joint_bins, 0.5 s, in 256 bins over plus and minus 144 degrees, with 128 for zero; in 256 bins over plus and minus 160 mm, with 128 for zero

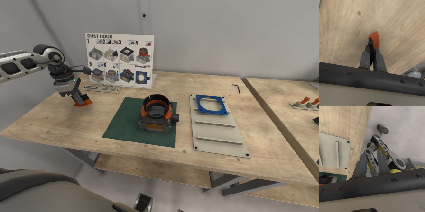R joints 94 85 -77 126 -68 103 96, 288 -310 152, -13 15 -98, -77 -64 1, 24. L joints 89 88 -91 97 -90 88 -48, 367 496 58, 0 0 -100, -84 -55 0, 9. Torso joints 428. Base. Head 17 45. Camera 117 24 401, 67 21 -71, 30 -95 0

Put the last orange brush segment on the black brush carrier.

123 128 133 128 128 128 128 56 135 123 126 142 131 133 141 0 128 128 128 128 128 128
